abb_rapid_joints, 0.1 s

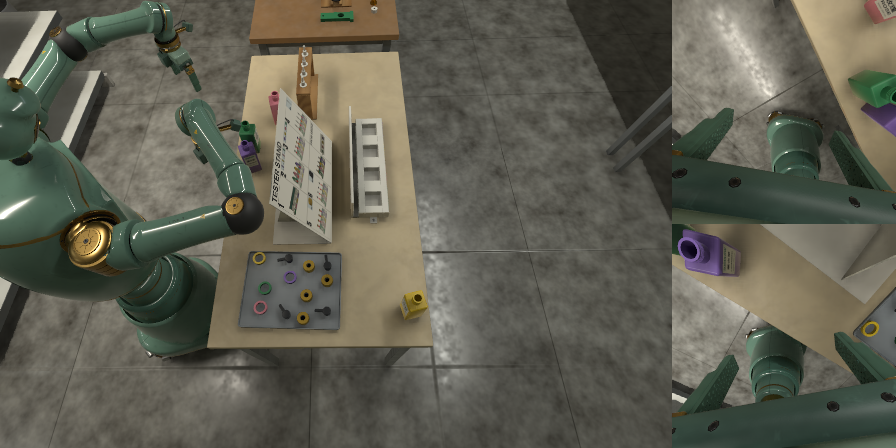R joints 106 39 -88 117 -120 115 -140, 417 -141 213, 0 0 -100, 0 -100 0, 110. L joints 105 35 -83 82 138 -126 92, 554 211 246, 0 0 -100, 0 -100 0, 110. Torso joints 305. Base. Camera 218 -835 1071, 31 33 -89, 69 -72 -3
T_ROB_R: MoveAbsJ [105.9,39.3,-87.6,117.1,-119.6,114.8,-139.8], vmax, fine, tool0;
T_ROB_R: g_MoveTo 110.0;
T_ROB_L: MoveAbsJ [104.9,35.4,-83.3,82.2,138.3,-126.0,92.0], vmax, fine, tool0;
T_ROB_L: g_MoveTo 110.0;
Set_torso [305.0];
Set_base [0.0,0.0,0.0];

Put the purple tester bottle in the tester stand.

T_ROB_L: MoveAbsJ [104.9,35.5,-83.3,82.3,138.3,-126.0,92.1], vmax, fine, tool0;
Set_base [23.1,35.8,-3.6];
